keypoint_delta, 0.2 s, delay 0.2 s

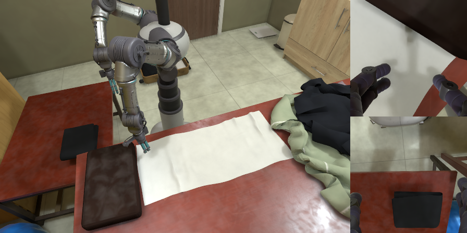R -346 611 782, 0 100 0, 29 0 -96, 83, tips 0 -50 96, 8 49 97, -8 49 97. L -183 679 463, 0 100 0, -62 0 78, 38, tips 0 28 96, 8 -22 97, -8 -22 97. Camera 1472, -6 74 67, 100 8 0

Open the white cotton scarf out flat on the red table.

R500500500 L472503527502499481499499517t500489500i500506500m500506500
